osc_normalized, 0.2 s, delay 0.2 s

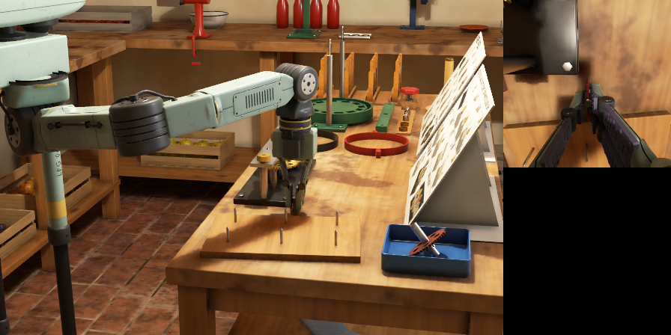R 681 260 33, 0 0 -100, 94 34 0, 9. Base. Camera 1512 -1152 603, -53 80 -29, 84 55 -1

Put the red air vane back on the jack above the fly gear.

[-0.102, 0.083, 0.233, 0.000, 0.000, 0.000, 1.00, 0.000, 0.000, 0.000]
